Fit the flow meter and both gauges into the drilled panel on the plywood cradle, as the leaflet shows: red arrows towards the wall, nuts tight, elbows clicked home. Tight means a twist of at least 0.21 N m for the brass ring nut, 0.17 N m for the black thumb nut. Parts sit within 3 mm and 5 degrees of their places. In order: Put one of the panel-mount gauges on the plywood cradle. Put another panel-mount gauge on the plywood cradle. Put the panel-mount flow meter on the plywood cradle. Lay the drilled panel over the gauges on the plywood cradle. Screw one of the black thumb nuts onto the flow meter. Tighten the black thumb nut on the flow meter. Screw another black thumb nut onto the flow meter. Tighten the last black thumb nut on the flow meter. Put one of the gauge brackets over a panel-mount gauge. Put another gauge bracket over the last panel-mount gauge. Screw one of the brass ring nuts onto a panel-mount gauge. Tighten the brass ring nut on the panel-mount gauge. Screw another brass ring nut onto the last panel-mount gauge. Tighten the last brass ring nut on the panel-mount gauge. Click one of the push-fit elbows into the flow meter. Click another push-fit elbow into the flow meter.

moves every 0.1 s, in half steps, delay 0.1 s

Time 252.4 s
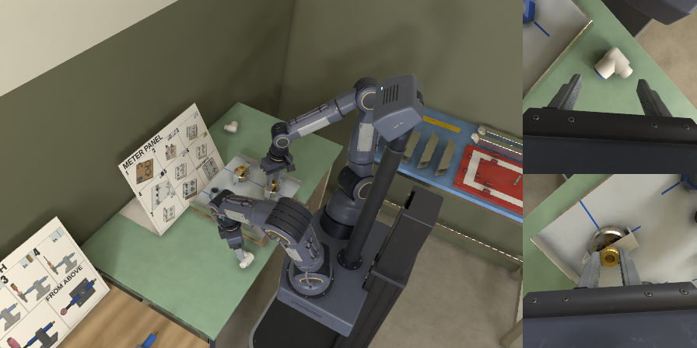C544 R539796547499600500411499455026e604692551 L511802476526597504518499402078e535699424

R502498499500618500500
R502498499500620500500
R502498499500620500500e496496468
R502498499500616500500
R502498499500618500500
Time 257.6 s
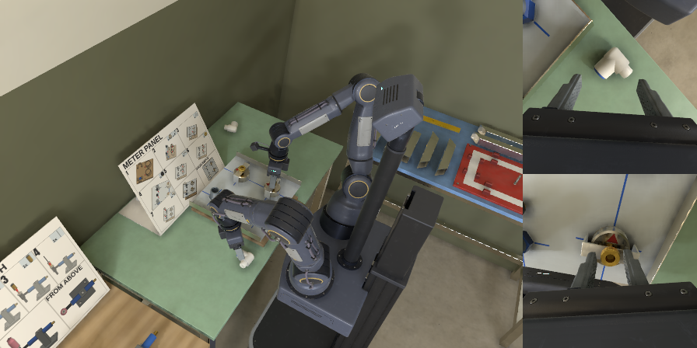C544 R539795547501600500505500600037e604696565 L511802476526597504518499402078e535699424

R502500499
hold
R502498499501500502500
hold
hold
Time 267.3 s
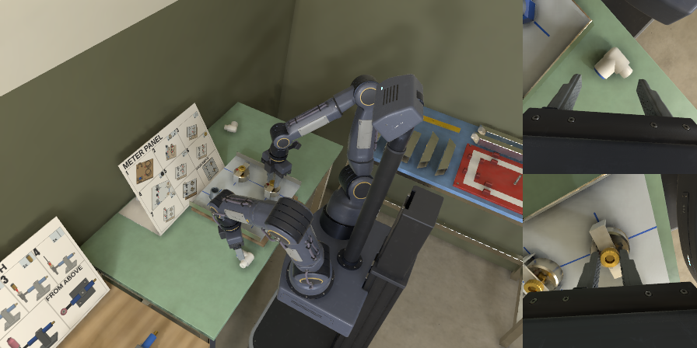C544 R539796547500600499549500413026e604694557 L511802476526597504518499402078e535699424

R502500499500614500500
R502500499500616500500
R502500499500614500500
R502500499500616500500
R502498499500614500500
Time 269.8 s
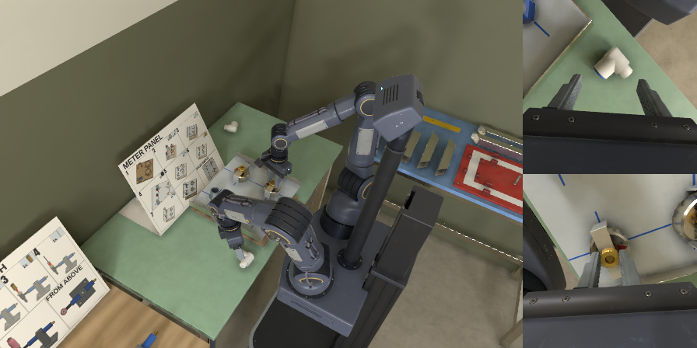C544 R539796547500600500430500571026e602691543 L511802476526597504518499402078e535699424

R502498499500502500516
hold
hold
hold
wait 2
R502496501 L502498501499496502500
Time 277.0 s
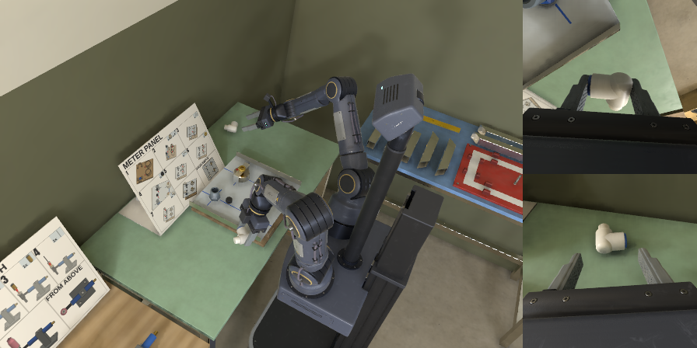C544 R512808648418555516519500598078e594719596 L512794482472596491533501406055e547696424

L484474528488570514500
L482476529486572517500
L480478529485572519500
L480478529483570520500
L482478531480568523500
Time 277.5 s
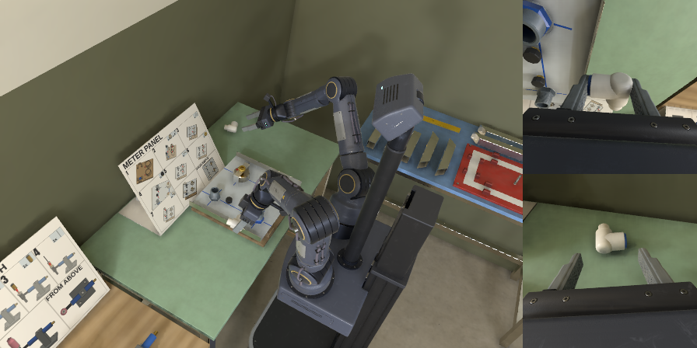C544 R512808648418555516519500598078e594719596 L507788490458591504468489406055e550696422

L481480533478568524500
L481482533477566526500
L480482531475564527500
L480484531471562530500
L481486533470562530500
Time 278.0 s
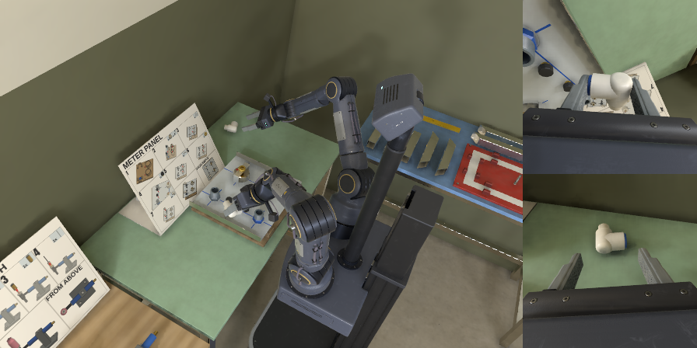C544 R512808648418555516519500598078e594719596 L501783500444581517424458451055e547695424

L481486533470560532500
L481486533469558535500
L480488531467556535500
L481490533465554536500
L481490533464550538500
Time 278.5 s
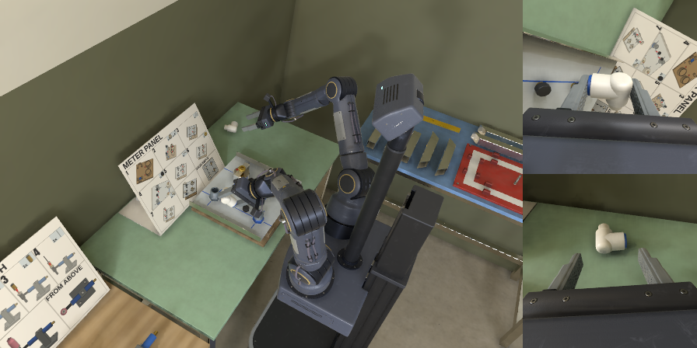C544 R512808648418555516519500598078e594719596 L496780508434570527428431505055e542696428

L481492533462548539500
L481494533460548541500e463508528
L480494531460544541500e461510529
L480496531459542544500
L480498531457540545500
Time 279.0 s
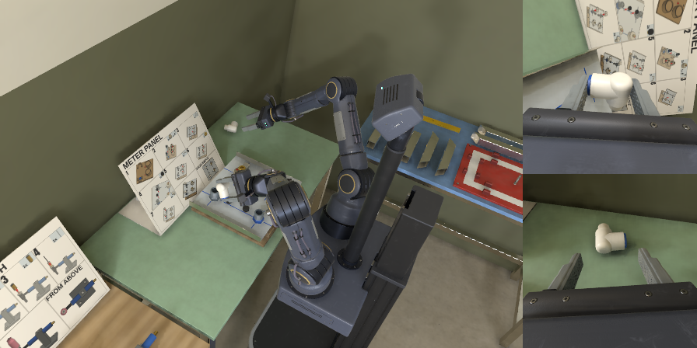C544 R512808648418555516519500598078e594719596 L490778519424554536475425561055e531698437

L480500531455538545500
L483502532455536545500
L482506531454534548500
L484508528455530550500
L485512526453528550500
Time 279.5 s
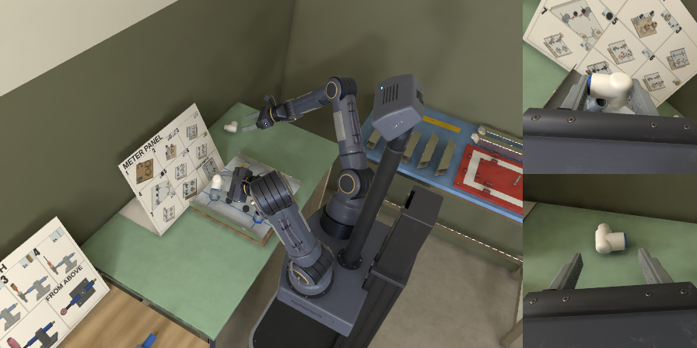C544 R512808648418555516519500598078e594719595 L485779528418538544527458587055e522701450

L488516522456524547500
L492516515465516536500
L495514510479510525500
L499508502489504512500
L501502498497502503500
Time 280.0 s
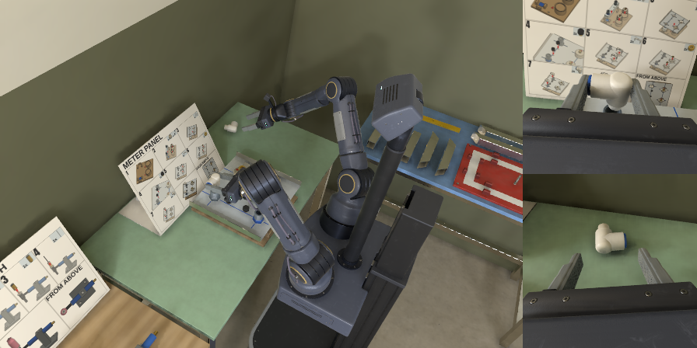C544 R512808648418555516519500598078e594719596 L482783533415524548549499587055e517706461

hold
hold
L499500498
hold
L501502498
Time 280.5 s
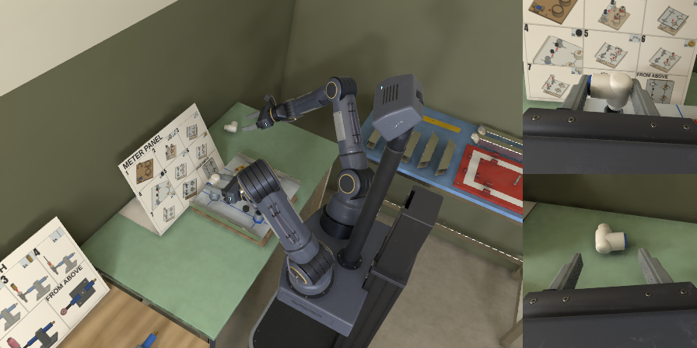C544 R512808648418555516519500598078e594719596 L482784533416524548549500587055e517706461

L501506498
L501508498
L501510496
L501510496
L501510498
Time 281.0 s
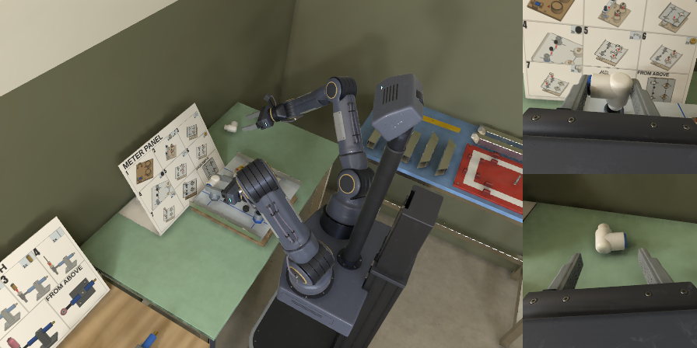C544 R512808648418555516519500598078e594719596 L482786533416525548549500587055e516707463

L502510499
L501510498
L501510498500498500500
L501510498
L501510498
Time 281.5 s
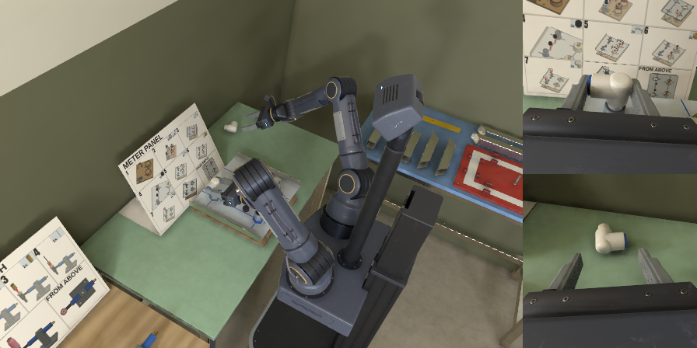C544 R512808648418555516519500598078e594719596 L482789533415524547549500587055e514709466

L501510498
L501512498
L501512498
L501510498
L501512498
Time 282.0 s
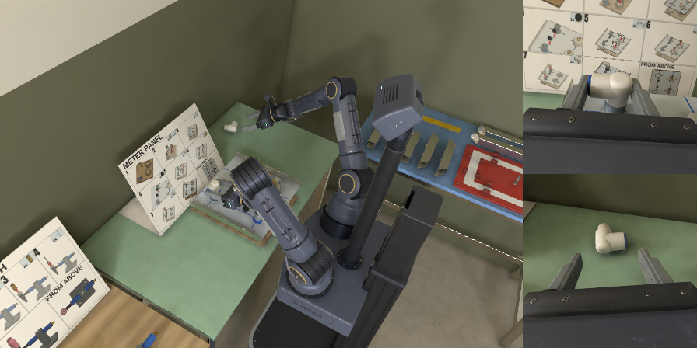C544 R512808648418555516519500598078e594719596 L482791533415524547548500587056e512711468

hold
L499500498500500500500
hold
hold
hold
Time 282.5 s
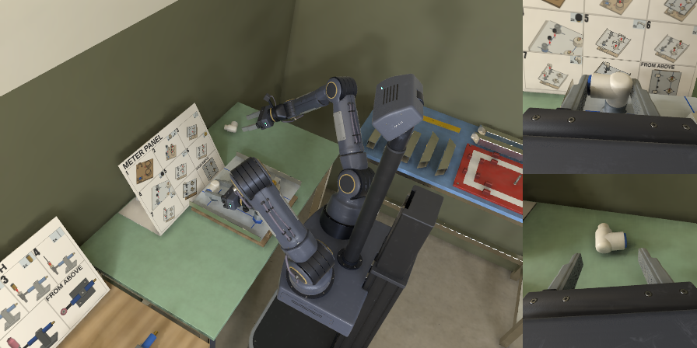C544 R512808648418555516519500598078e594719596 L482791533415523547549500587055e512711468

hold
hold
L502498499499500498500
hold
L502496499
hold
hold
hold
hold
L501498498
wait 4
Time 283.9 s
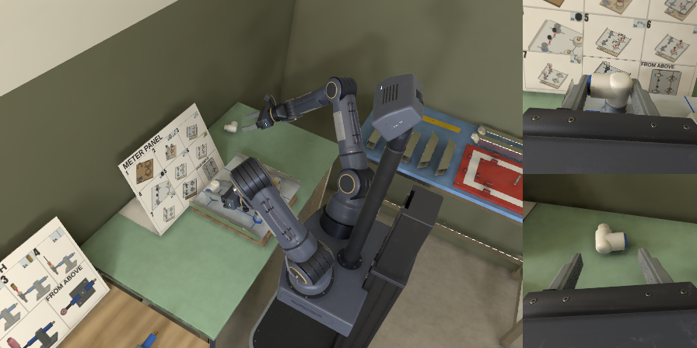C544 R512808648418555516519500598078e594719595 L482791533415524547549500587055e513711468

hold
hold
hold
L501498498500500500519
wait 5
R498500499 L505498494
R482510501 L524492484
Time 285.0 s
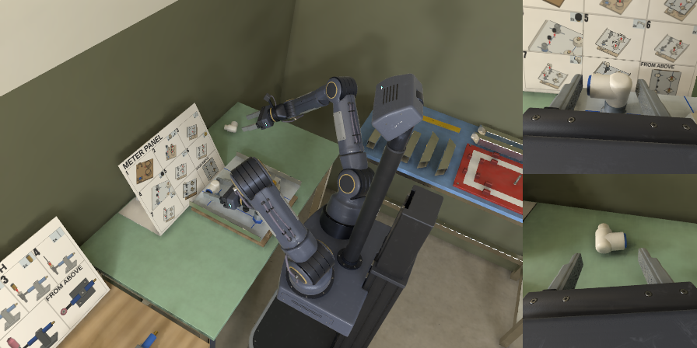C544 R512808648418555516519500598078e594719596 L482791533415524547549500587074e513711468

R466522504 L544484474
R454530506 L553482469500498500500
R452530506 L549484468501490498500
R454528506 L532488463506470492500
R464522505500500500460 L518490457510450486500
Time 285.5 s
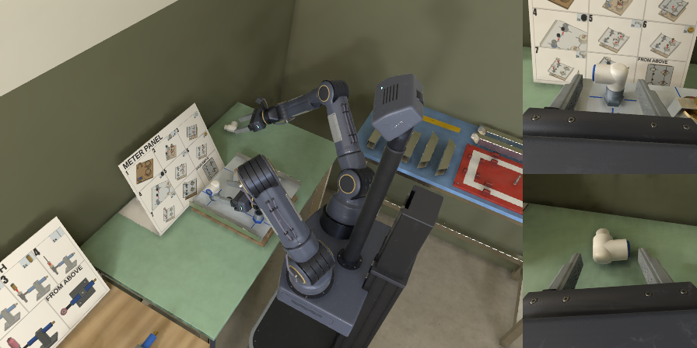C544 R502814649418555516519500598078e587726599 L492788527414525545546499589074e518707468

R480512502500500500460 L511490446515434481500
R496500499502500499460 L508490439522424476535
R501496498 L505488436526422475500
R501498498501500502460 L500490437528422477500e494498481
R501498498500500500460 L494490441533424477500e489498470
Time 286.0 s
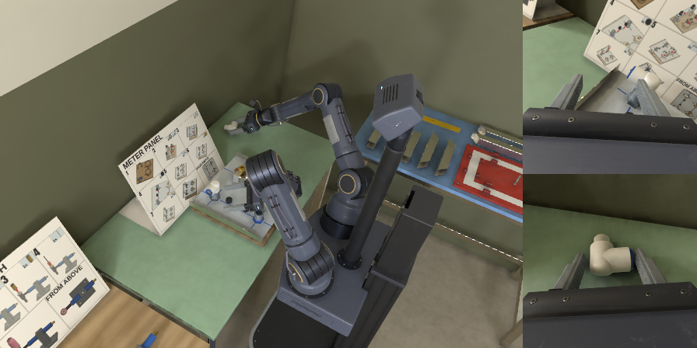C544 R497817650418555516519500598056e584730600 L495785511409540492482479596087e522705469

R501498498500500500490 L493490444537424476500
R501498498500500500490 L492492448539426478500
R501498498500500500490 L493492450541428477500
L492492452544430478500
L490492455544432478500
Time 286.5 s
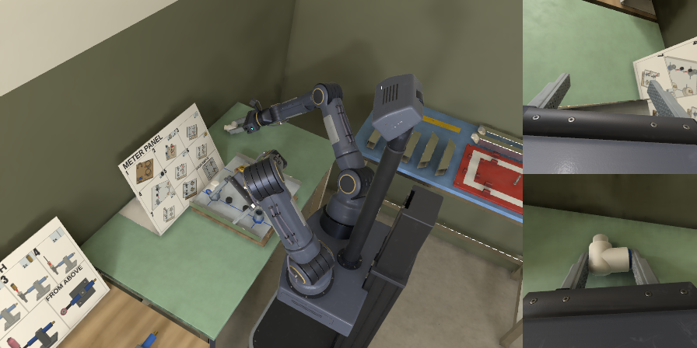C544 R497817650418555516519500598055e584730600 L493783498440567457422463550109e521702455

L488494462546434480500
L488494466548436479500
L486492467552436480500
L486492469552438480500
L485492473553442482500
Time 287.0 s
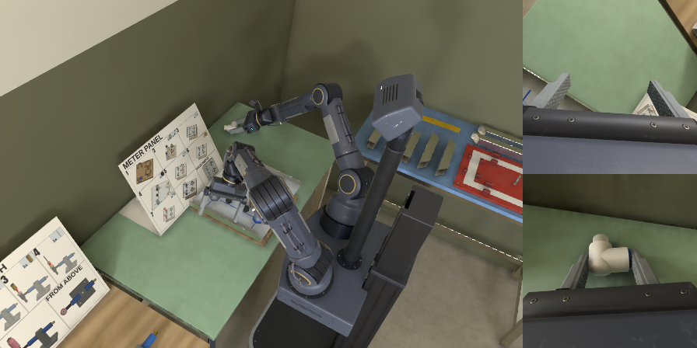C544 R497817650418555516519500598055e584730600 L490782489481593469406474480109e528699436

L487492477549450483500
L490492480540462486500
L491494486527474492500
L496498493513488496500
hold
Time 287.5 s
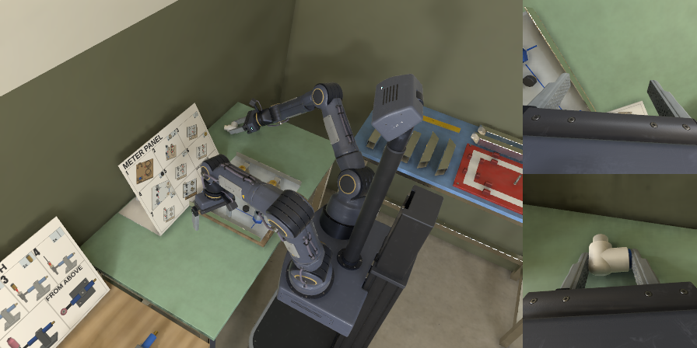C544 R497817650418555516519500598055e584730600 L487780484499600499418498443109e536698427

L502500499500500500500
hold
hold
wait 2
R502498499
R502498501
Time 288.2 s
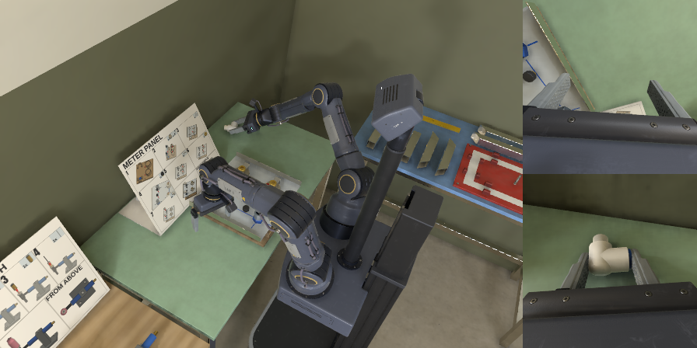C544 R497817650418555516519500598055e584730600 L487780484499600501419500442109e536698427

hold
hold
R501494498
R501476498
R502456493504498499500
R507440475517490495500
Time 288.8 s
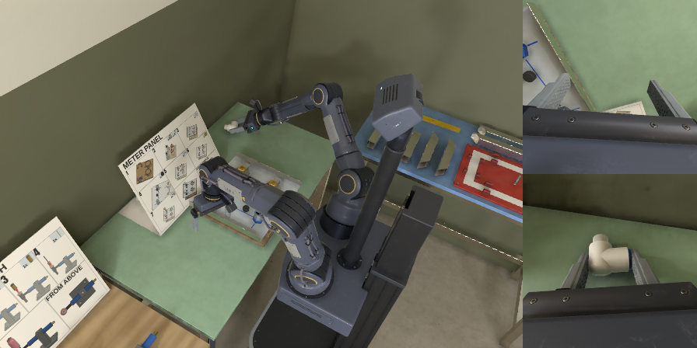C544 R497815651418555516519500598055e584729600 L487780484499600501419500442109e536698427

R509432455532480488500
R513428433541472483500
R515430420545470482500
R516436409547468481500
R517444405546466480500
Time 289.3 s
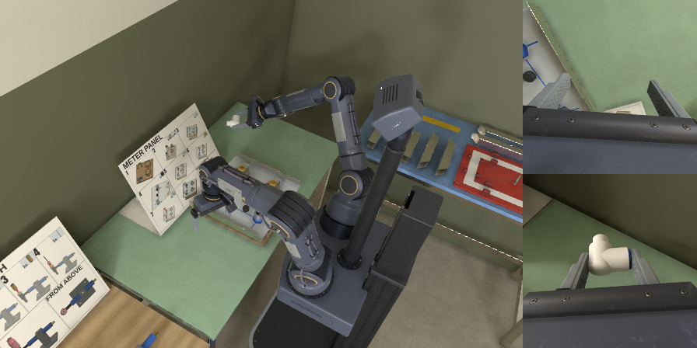C544 R500798638421559517499471596055e591713588 L487780484499600501419500442109e536698427

R519448400546464480500
R519456400544466480500
R519460398542466481500
R519466400540466479500
R517472411536468481500
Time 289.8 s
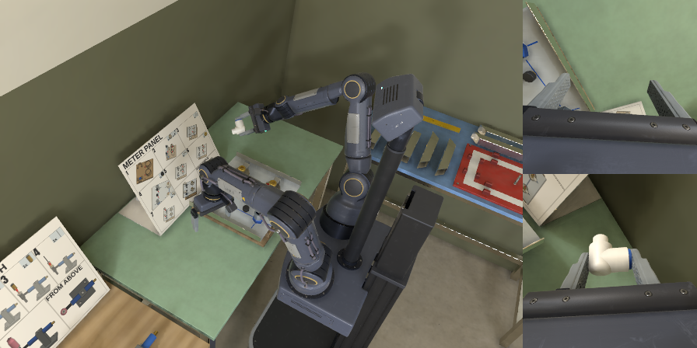C544 R505784609427565520461436567055e603697566 L487780484499600501419500442109e536698427

R515478420531472484500e520478442
R515480426529474485500e520482448 L502498499
R514482431527476485500e518484449
R514482424529474485500e519486446
R514484423529472485500e521490447
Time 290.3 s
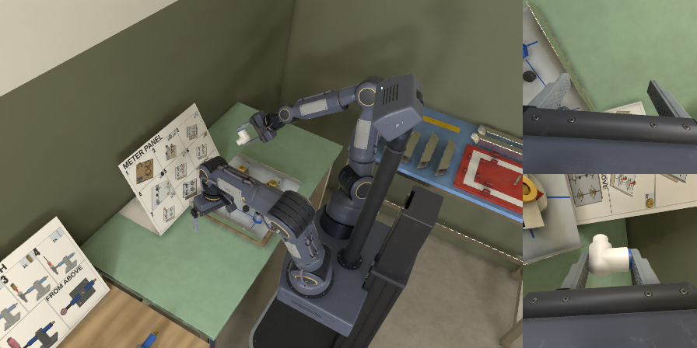C544 R509779589432570521438430535055e609692552 L487780484499600501419500442109e536698427

R515484414530468482500e525492446
R519484404534464481500e528494448
R520484395538462480500e531494444
R521486393537460478500e528498448
R520490389537458476500e525500453
